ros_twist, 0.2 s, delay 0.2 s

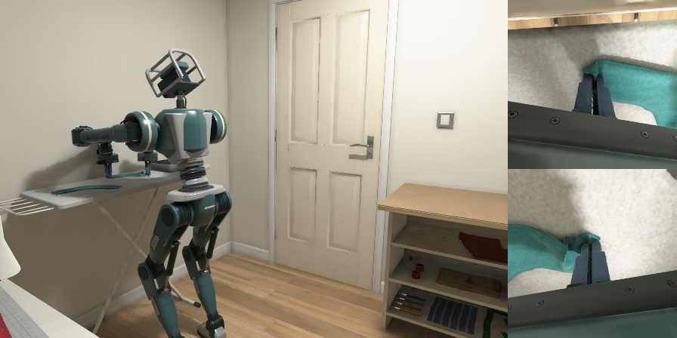R 446 -64 894, 2 2 -100, -57 -82 -3, 2. L 546 125 893, -1 -2 -100, -17 -99 3, 4. Base. Camera -1372 1056 1286, 65 -74 -18, -75 -66 0

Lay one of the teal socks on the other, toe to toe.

right_twist: {linear: {x: -0.005, y: 0.009, z: 0.055}, angular: {x: 0.00, y: 0.00, z: 0.00}}
right_gripper: {position: 0.005}
left_twist: {linear: {x: -0.007, y: 0.008, z: 0.053}, angular: {x: 0.00, y: 0.00, z: 0.00}}
left_gripper: {position: 0.006}
cmd_vel: {linear: {x: 0.000, y: 0.000}, angular: {z: 0.00}}
